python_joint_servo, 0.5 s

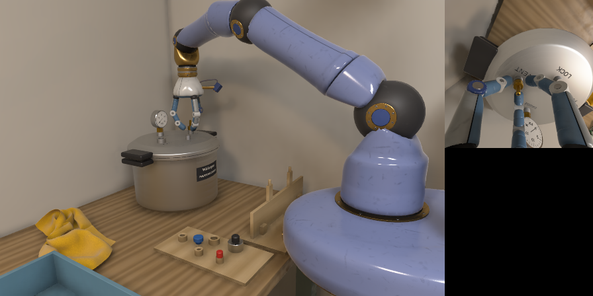R joints 17 53 -30 52 24 80 -120, 584 -302 217, 0 0 -100, 20 98 0, 26, tips 0 -21 146, 18 11 146, -18 10 147. Torso joints 595. Base. Camera 127 661 413, 33 -91 -25, -94 -34 -3
arm.servo_j([0.295, 0.925, -0.532, 0.912, 0.426, 1.397, -2.089])
arm.gripper.move(0.026)
arm.move_thumb(0.000, -0.021, 0.146)
arm.move_index(0.018, 0.011, 0.146)
arm.move_middle(-0.018, 0.010, 0.147)
torso.move(0.595)
base.move(0.000, 0.000, 0.000)

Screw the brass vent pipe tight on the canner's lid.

arm.servo_j([0.343, 0.893, -0.400, 0.931, 0.315, 1.365, -2.742])
arm.gripper.move(0.014)
arm.move_thumb(0.000, -0.019, 0.147)
arm.move_index(0.011, 0.006, 0.146)
arm.move_middle(-0.012, 0.006, 0.147)
